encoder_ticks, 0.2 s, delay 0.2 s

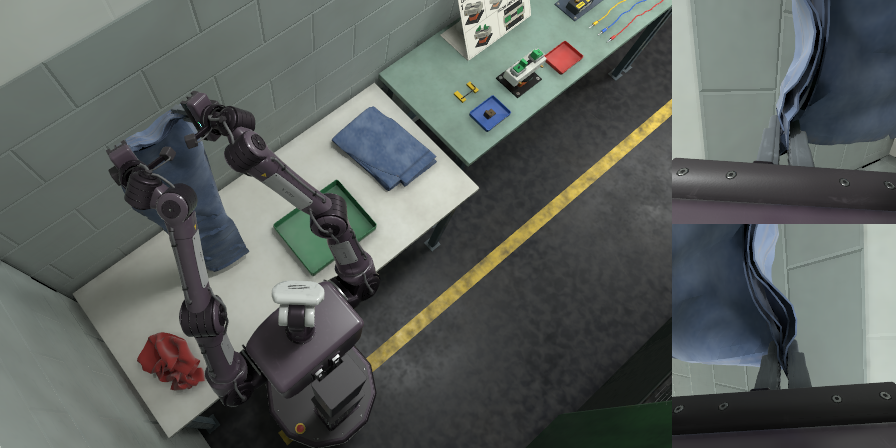R joints 158 1 -126 30 -63 49 39, 607 -79 1025, 83 31 -46, 48 1 87, 7. L joints 160 -8 -142 27 -63 55 45, 608 85 1020, 87 -9 -49, -49 0 -87, 7. Torso joints 933. Base. Camera -206 117 2206, 27 -24 -93, -64 -77 1
3848,2062,620,2391,1327,2605,2494,7,3865,1955,430,2356,1326,2669,2562,7,933,0,0,2048

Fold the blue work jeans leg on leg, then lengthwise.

3849,2065,626,2395,1326,2597,2494,5,3866,1958,438,2359,1324,2660,2561,5,933,0,0,2048
